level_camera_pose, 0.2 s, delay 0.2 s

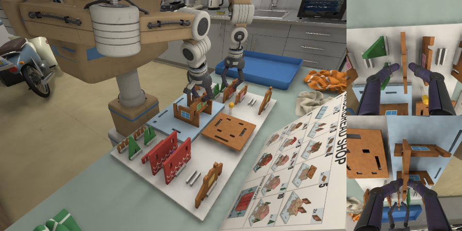R 84 397 615, 14 94 31, -79 -9 61, 1, tips 0 -8 145, 0 10 146. L 250 452 802, 0 100 -1, 78 0 -62, 20, tips 0 18 146, 0 -18 146. Base. Camera 528, -4 61 79, 100 7 0
R521599404514594531421491561001t500500500i500500500 L563613450500600499578500438020t500500500i500500500 B500500500

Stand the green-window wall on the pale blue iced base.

R521600404514594531422491561000t500520488i500468481 L563613450500600500578500438019
